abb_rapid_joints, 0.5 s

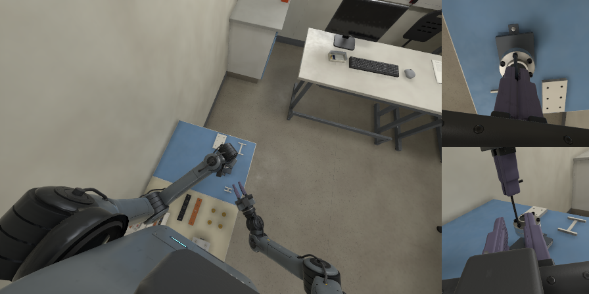R joints 21 25 -117 64 68 18 55, 308 -20 181, 61 79 0, 79 -61 0, 24. L joints -2 1 -24 96 -3 -94 19, 384 87 193, -1 0 -100, 13 99 0, 4. Torso joints 728. Base. Camera 207 25 1013, 29 16 -94, 47 -88 0
T_ROB_R: MoveAbsJ [21.1,24.6,-117.4,64.2,68.1,18.2,55.3], vmax, fine, tool0;
T_ROB_R: g_MoveTo 23.7;
T_ROB_L: MoveAbsJ [-2.2,0.7,-24.0,95.7,-2.7,-93.8,19.5], vmax, fine, tool0;
T_ROB_L: g_MoveTo 4.4;
Set_torso [728.1];
Set_base [0.0,0.0,0.0];

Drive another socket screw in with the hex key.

T_ROB_L: MoveAbsJ [-0.4,2.0,-31.2,94.7,25.3,-93.9,59.3], vmax, fine, tool0;
T_ROB_L: g_MoveTo 0.0;
Set_base [0.1,-0.2,0.0];
